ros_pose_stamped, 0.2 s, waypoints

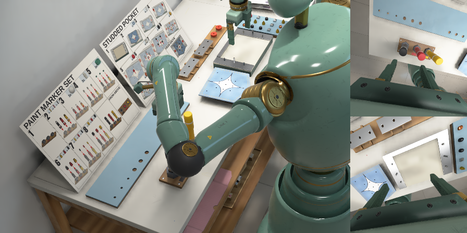R 465 -242 144, 0 0 -100, 0 -100 0, 110. L 347 356 238, 1 0 -100, 17 -99 0, 60. Base. Camera -441 1212 1379, 48 -54 -69, -81 -58 -11
right_pose: {position: {x: 0.4654, y: -0.2421, z: 0.1438}, orientation: {x: 1.000, y: 0.001, z: 0.000, w: 0.001}}
right_gripper: {position: 0.1100}
left_pose: {position: {x: 0.3472, y: 0.3562, z: 0.2382}, orientation: {x: 0.996, y: 0.084, z: 0.003, w: 0.000}}
left_gripper: {position: 0.0602}
base: {forward: 0.0000, left: 0.0000, turn_left: 0.000}

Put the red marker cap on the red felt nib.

right_pose: {position: {x: 0.4657, y: -0.2422, z: 0.1434}, orientation: {x: 1.000, y: 0.001, z: 0.000, w: 0.001}}
left_pose: {position: {x: 0.3318, y: 0.3963, z: 0.2431}, orientation: {x: 0.996, y: 0.085, z: 0.000, w: -0.003}}
base: {forward: 0.0001, left: 0.0000, turn_left: 0.000}
